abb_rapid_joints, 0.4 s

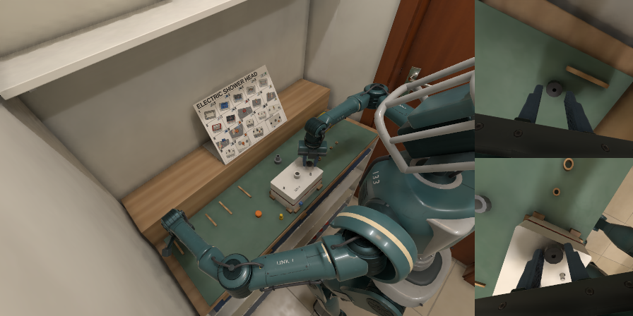R joints 88 30 -91 110 -92 89 132, 397 -74 131, 0 0 -100, -79 -62 0, 34. L joints 75 57 -83 54 -93 80 98, 519 517 50, 0 0 -100, 98 20 -1, 35. Torso joints 383. Base. Camera 48 534 936, 56 -38 -74, -66 -74 -13
T_ROB_R: MoveAbsJ [87.8,29.9,-91.0,110.3,-92.3,88.8,132.4], vmax, fine, tool0;
T_ROB_R: g_MoveTo 33.8;
T_ROB_L: MoveAbsJ [74.5,57.5,-83.4,54.2,-92.8,80.2,98.0], vmax, fine, tool0;
T_ROB_L: g_MoveTo 35.4;
Set_torso [383.3];
Set_base [0.0,0.0,0.0];

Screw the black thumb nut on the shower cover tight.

T_ROB_R: MoveAbsJ [88.0,29.8,-91.0,110.2,-92.3,89.1,76.7], vmax, fine, tool0;
Set_base [-0.1,0.1,0.0];
